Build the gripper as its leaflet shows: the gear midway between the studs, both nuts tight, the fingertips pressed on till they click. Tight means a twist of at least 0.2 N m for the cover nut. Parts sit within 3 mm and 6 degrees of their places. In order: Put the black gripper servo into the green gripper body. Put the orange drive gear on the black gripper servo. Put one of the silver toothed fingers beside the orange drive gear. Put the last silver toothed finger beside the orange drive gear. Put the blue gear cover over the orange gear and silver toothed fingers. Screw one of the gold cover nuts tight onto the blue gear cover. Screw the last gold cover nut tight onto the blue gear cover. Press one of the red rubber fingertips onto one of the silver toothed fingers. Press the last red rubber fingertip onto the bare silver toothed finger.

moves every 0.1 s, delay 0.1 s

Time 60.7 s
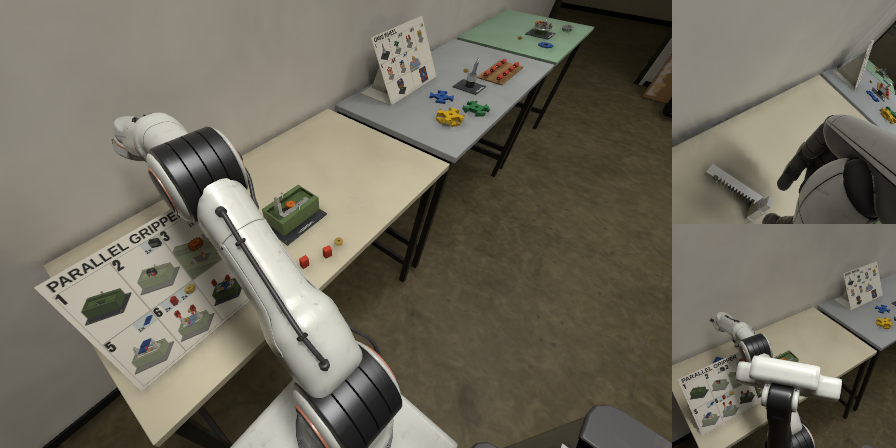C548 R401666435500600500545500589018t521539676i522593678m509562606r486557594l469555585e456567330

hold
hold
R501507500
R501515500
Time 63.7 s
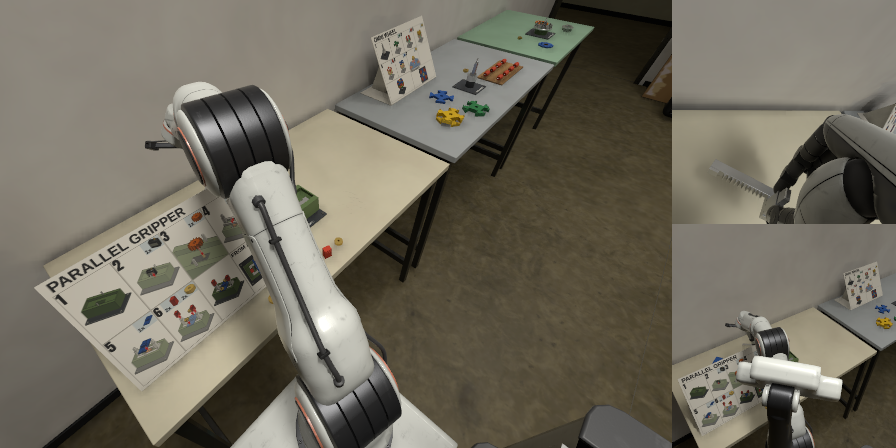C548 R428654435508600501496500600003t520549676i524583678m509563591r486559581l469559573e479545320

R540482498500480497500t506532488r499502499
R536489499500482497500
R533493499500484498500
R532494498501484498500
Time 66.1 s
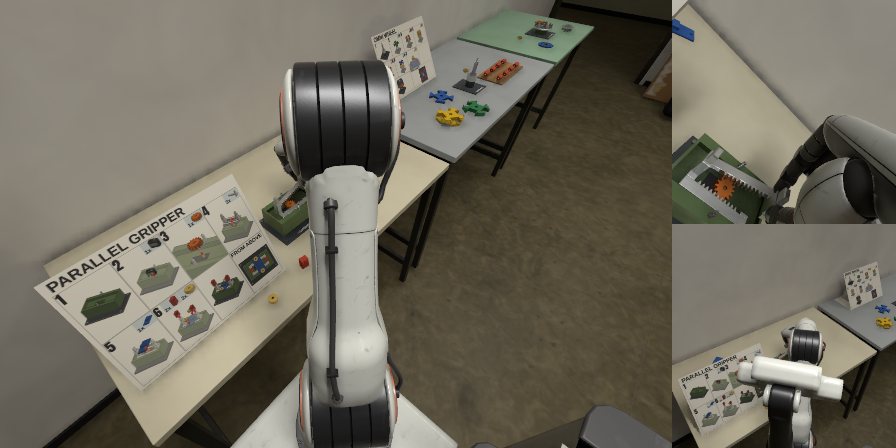C548 R475656433514598515431498572003t521549676i524583678m509564589r485561580l469559572e500539314

R495499496499503501500t508531488i504469487
R495501495499500502500
R496502495498500503500
R499504498496500505500
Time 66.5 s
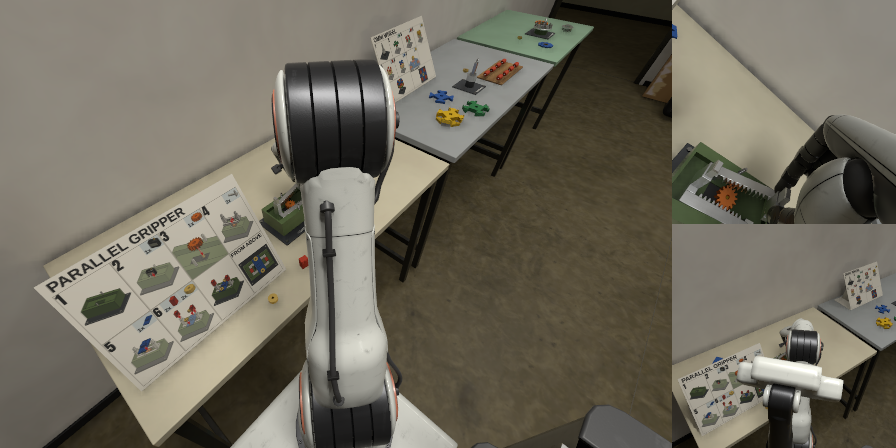C548 R473657432513598513435498576003t520549676i522583678m509564589r485561580l469559572e500539314

R502505502496500505500
R503505503496500504500t510530488i505470487
R503502502498501503500
R501501499499501502500t510530489i505471488
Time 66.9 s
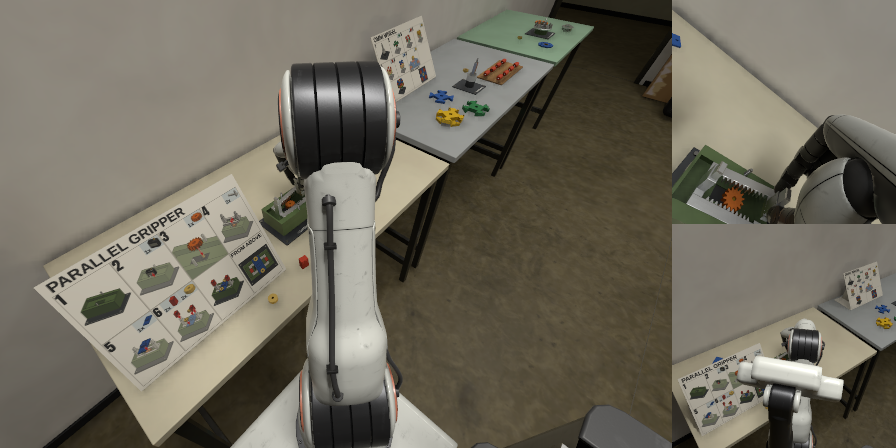C548 R473659432507600507435499576003t520549676i522583678m509564589r485561580l469559572e501541318

R499501497
R500502499499499502500
R502503502498498503500
R504506504496498504500
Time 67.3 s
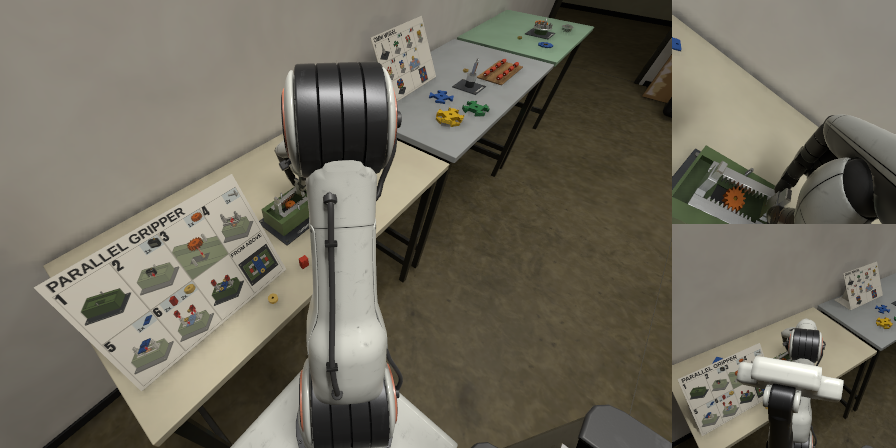C548 R473660432504600505434499575003t520549676i522583678m509564589r485561580l469559572e501542320

R504506504495498505500
R504507503494497505500
R505506503495497505500
R503503502497499504500
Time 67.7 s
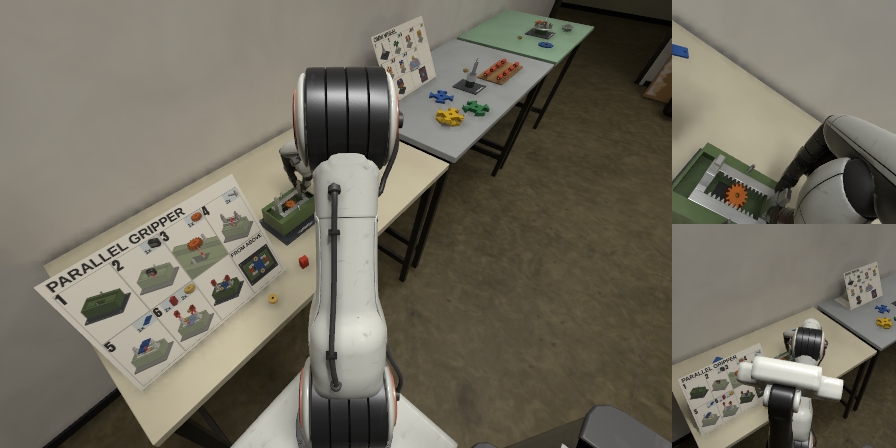C548 R474663433498600497430500572003t521549676i522583678m509564589r485561580l469559572e504546327

hold
hold
R500499499500500500500
hold
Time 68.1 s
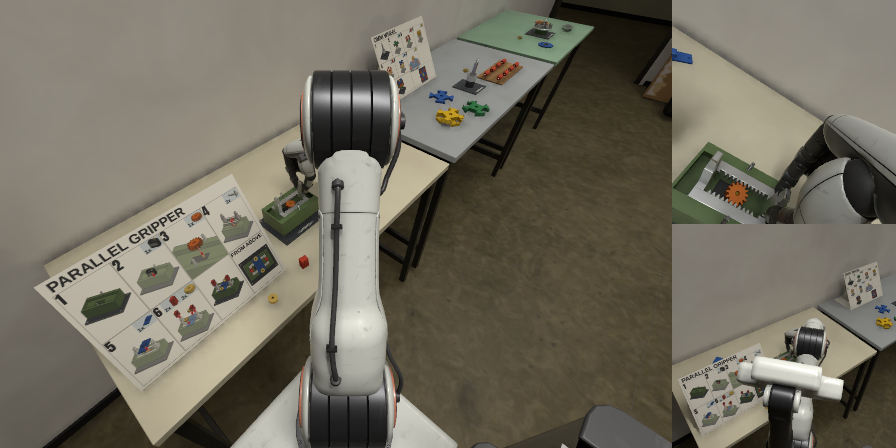C548 R475663434495600496430500571004t521548676i522583678m509564589r485561580l469559572e504546328

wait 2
Rt507526491i504476491
Rt503511497i501490497
Rt500499500i500501500
Rt500499500i500501500
Rt501499500i500502500
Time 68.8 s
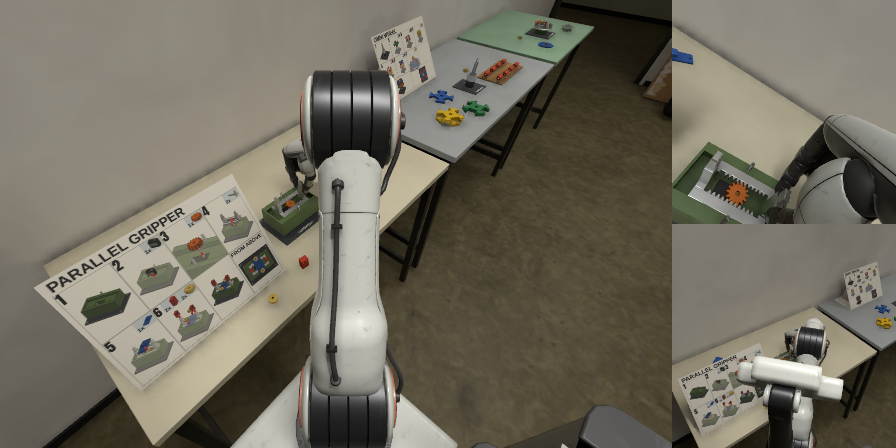C548 R475663434495600496430500571007t521546676i522585678m509564589r485561580l469559572e504546328

Rt501499500i500502500
Rt500496500i499505500m500500501r500500501l500500501
Rt500493500i499507500m500501505r500498506l500500504
Rm500497510r500498505l500498504
Rt500498500m500499506r500498509l501497508
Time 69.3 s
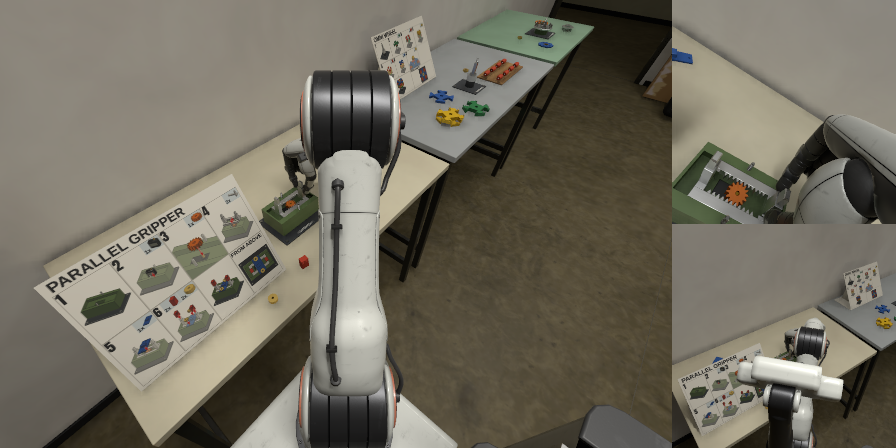C548 R475663434495600496430500571015t521541676i522591678m509564592r485559583l468559575e504546328

Rm500499509l501498505
R499491499m500500507r500499507l501501504
R498481498501501500500m499500507r500500503l501500502
R493476497501502500500r500500503l501500502
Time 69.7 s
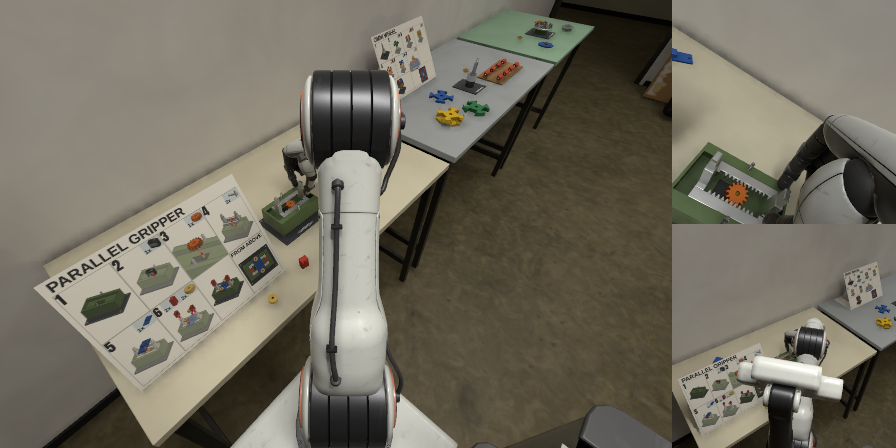C548 R474661434495600496430499572016t521540676i522593678m509562603r486557592l469557581e504545326

R486476495500503500500
R475478493500505500500m500500501l500499502
R465478490501507499500
R454477487501510499500l501499501
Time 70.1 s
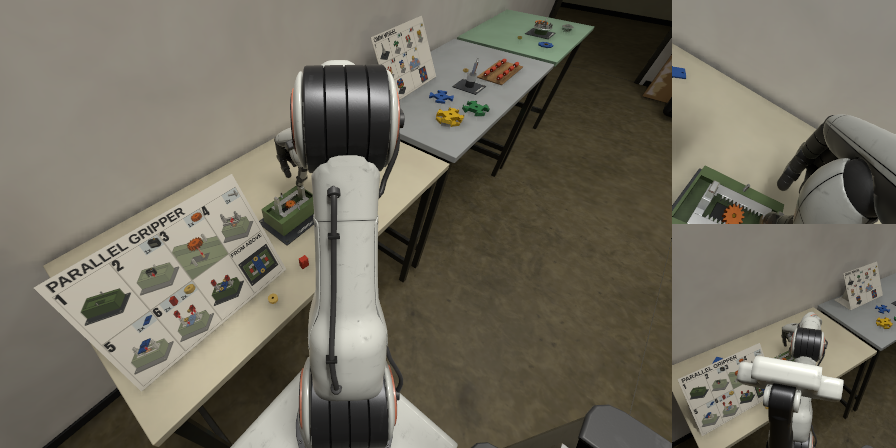C548 R467652432495600497435499576016t521540676i522593678m509562605r486558594l469556584e500541318

R447475485501512500500
R446476485501511500500
R450477486501510500500
R452479487501510500500
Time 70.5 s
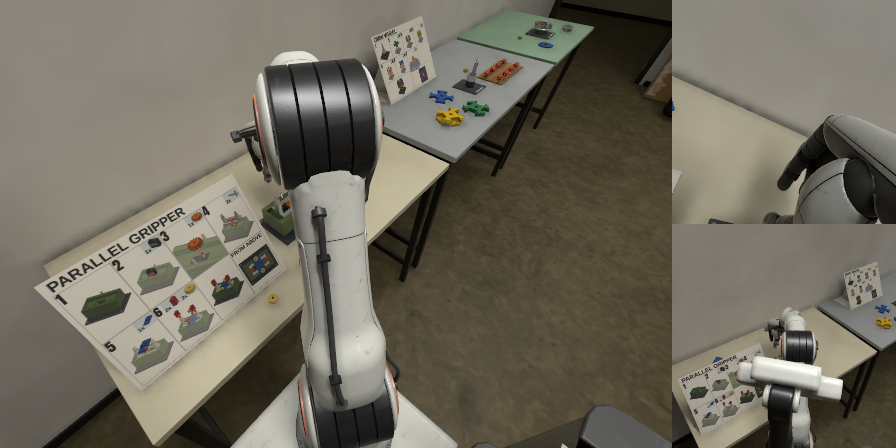C548 R445642427496600499448499585016t521540676i522593678m509562605r486558594l470555584e494537309

R452481487501511500500
R452485487500511500500
R453496487500510500500
R453509488501510500500
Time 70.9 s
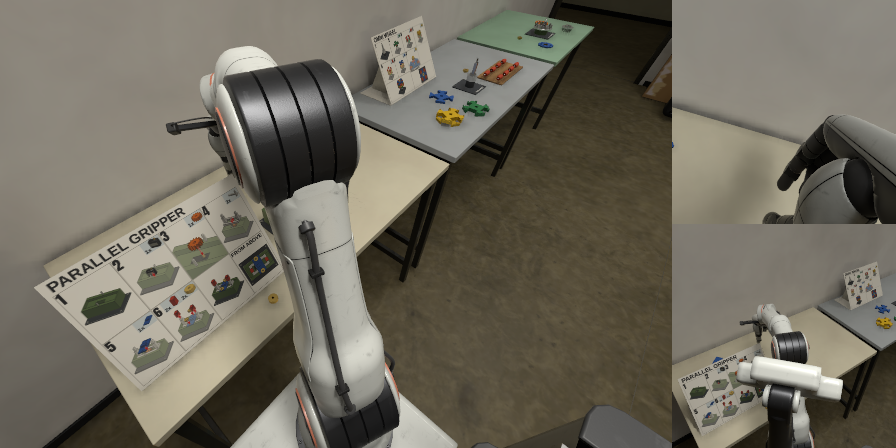C548 R424635422496600500463499593016t521540676i522593678m509562605r486558594l470555584e488537306

R451520488501511499500
R449527487501511499500
R448533486501511500500
R448535486501511500500
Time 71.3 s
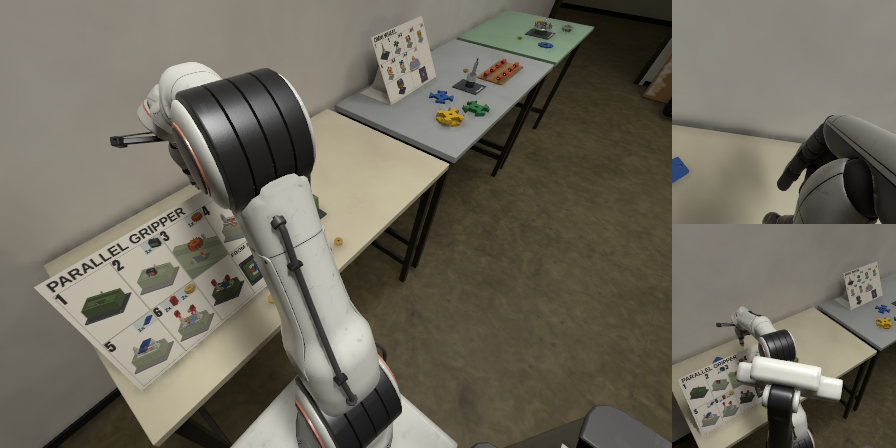C548 R403645417498600501478498598016t521540676i522593678m509562605r486558594l470555584e475543311

R449534487501511500500
R449533487501511500500
R452534487501511500500
R459533489501509500500
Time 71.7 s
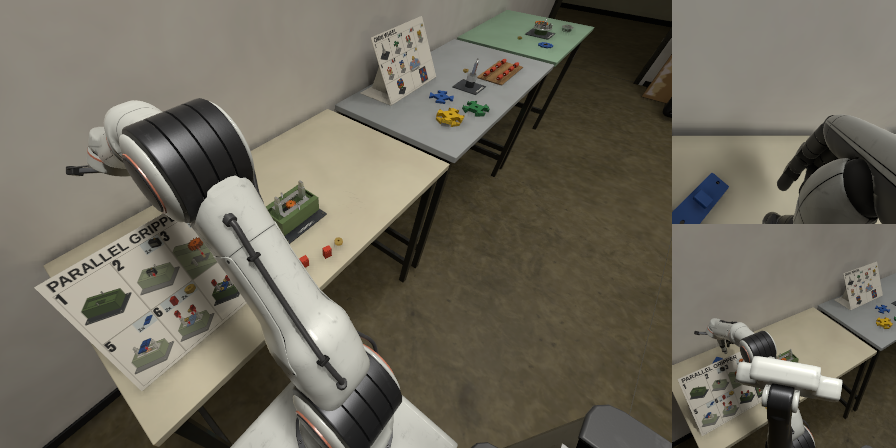C548 R380660412499600502495498600016t521540676i522593678m509562605r486558594l470555584e457555316

R470531492500507500500
R485526496
R495518498
R500507500501500501500
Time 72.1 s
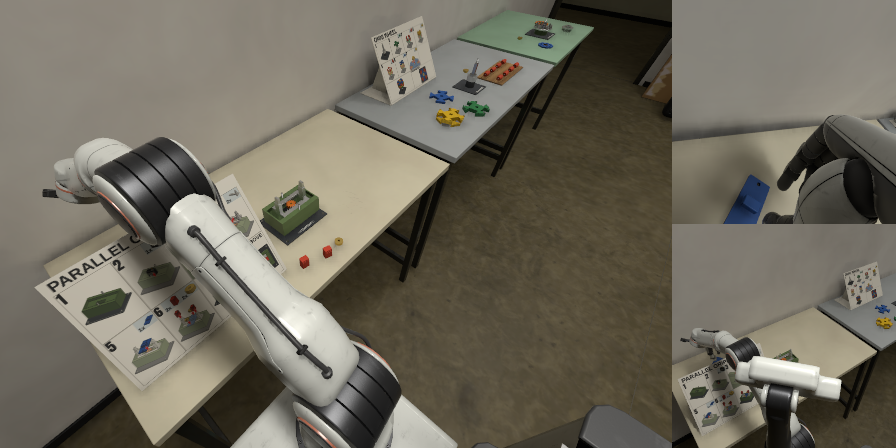C548 R370672409501600502504498600016t521540676i522593678m509562605r486558594l470555584e449563318

hold
hold
hold
hold
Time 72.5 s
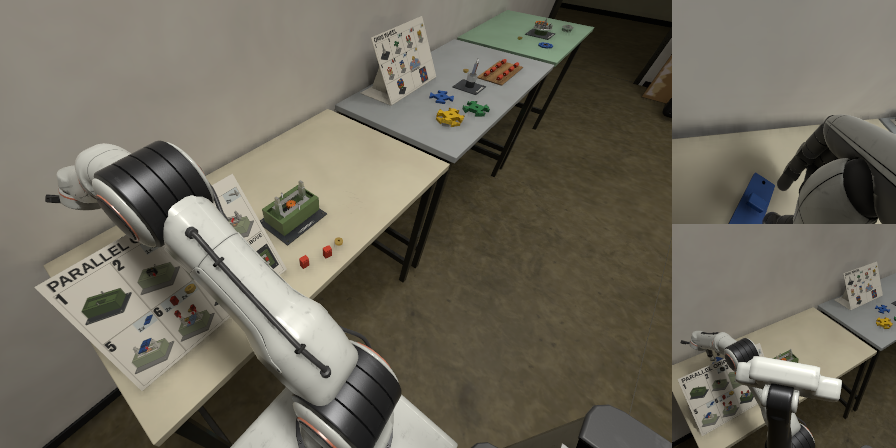C548 R369674409500600503504497600016t521540676i522593678m509562605r486558594l470555584e448564318

hold
R502498500
hold
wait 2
R496505502t500501500i500497499
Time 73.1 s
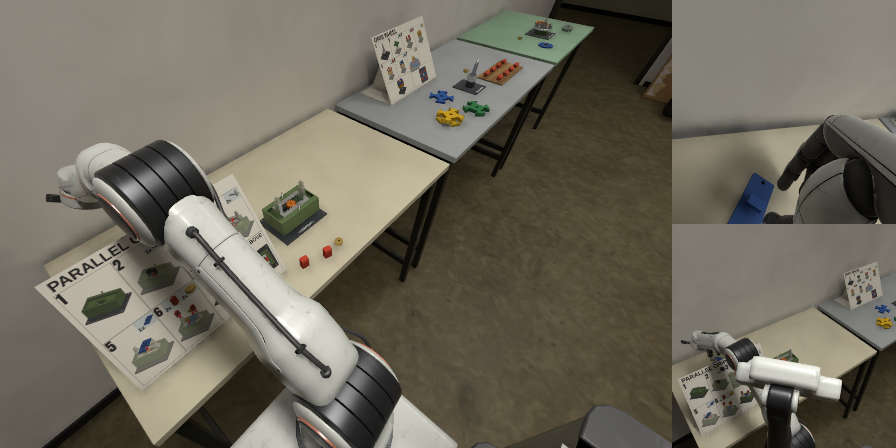C548 R369673409500600503504497600016t521540676i522593678m509562605r486558594l470555584e448564318

R492510504t501505499i501493498m500500497r500500497l500500498
R492516504500499500500t500501500i500498500m500501500r500499500l500500501
R495518503500499500500t500503499i500497499m500500499r500500498l500500499
R499517501t500506499i500495499m500500496r500500496l501501497
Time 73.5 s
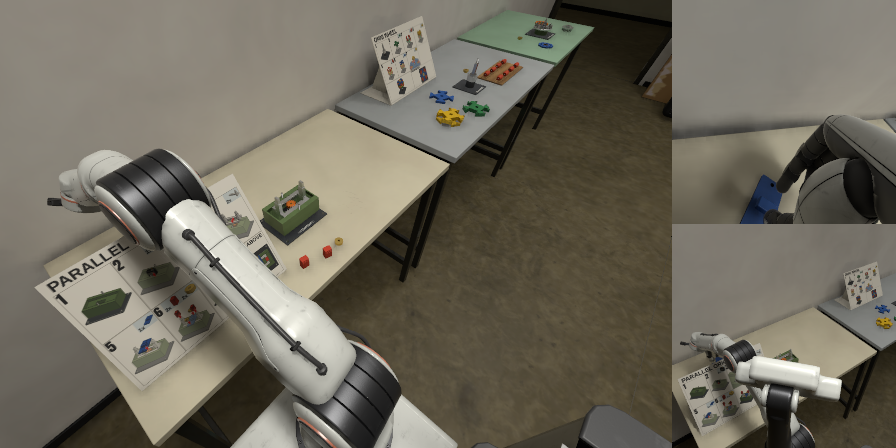C548 R366680411500600503503497600012t522543676i522590677m509562604r486557593l470555584e445570321

R501513500t500498501i499502501m500500501r500500501l501500501
Rm500500503
R501501500m500500503r500500503l500500503
Ri500502500m500500501
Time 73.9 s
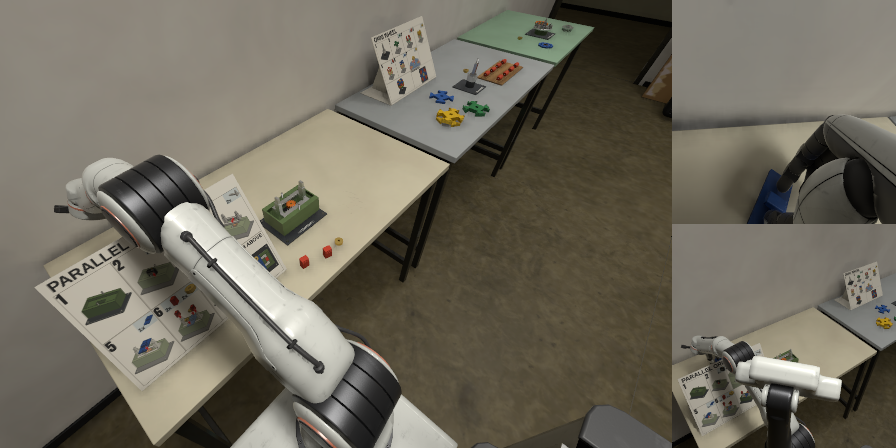C548 R366684411500600503503497600014t521541677i522592678m509562605r486557594l470556585e444571321

hold
hold
R501500500
hold
R501501499
hold
hold
R501501500
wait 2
Rt500503500i500497500
Rt500506500i500495500
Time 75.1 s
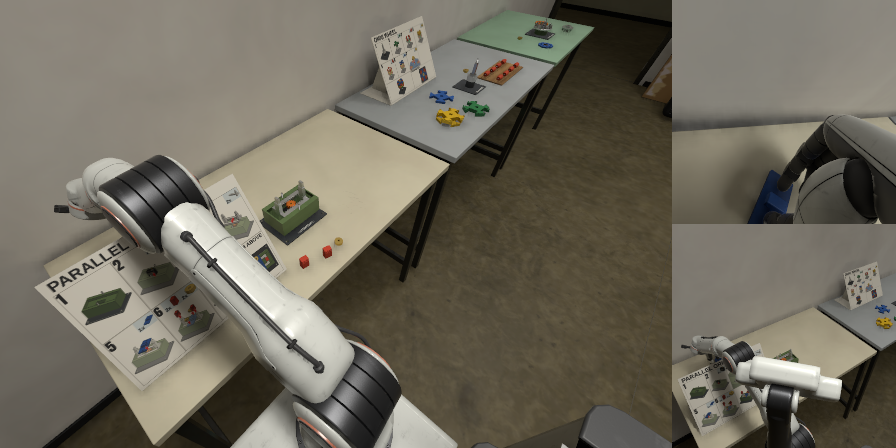C548 R366684411500600503503497600014t521541677i522591678m509562605r486557594l470556585e444571322

Ri500495500
Rt500505500i500494500
Rt500505500i500495500
Rt500505500i500497500
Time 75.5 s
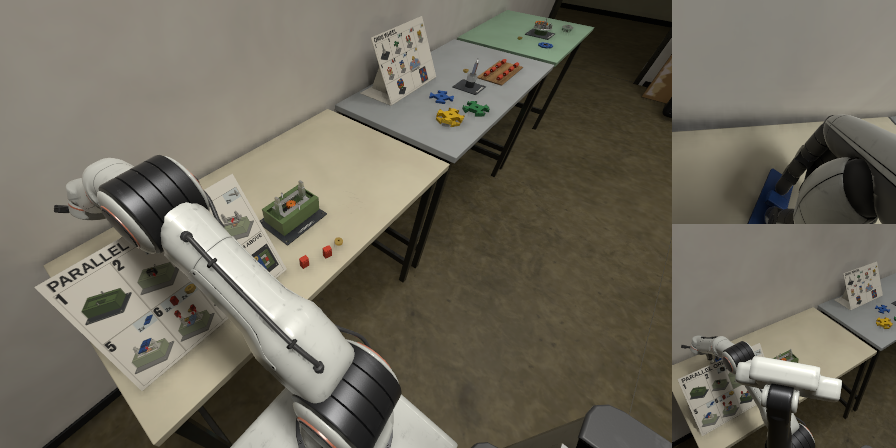C548 R366684411500600503503497600005t521547677i522586679m509562605r486557594l470556585e444571322

Rt500505500i500500499
Ri500497499
Rt501507497i502490497m500500499r500500498l501500498
Rt501515495i503482495m500500495r500500496l501500496
Rt502520492i504477492r500500496
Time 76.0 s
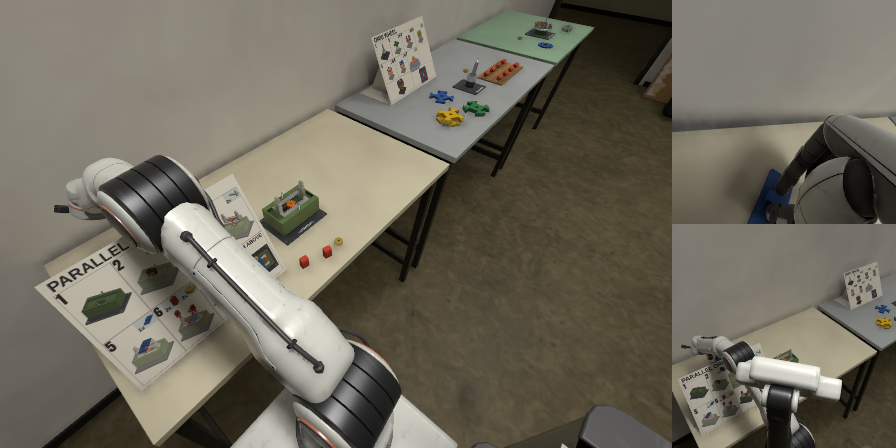C548 R366684411500600503503497600000t522551676i523583678m509562603r486557592l470556583e444571322

R501498500m500500495r500500496l501501496
R501491499t502520493m500500496r500500496l501501496
R501483499i503480493m500500496r500501496
R501475499m500500496r500501496l500501497
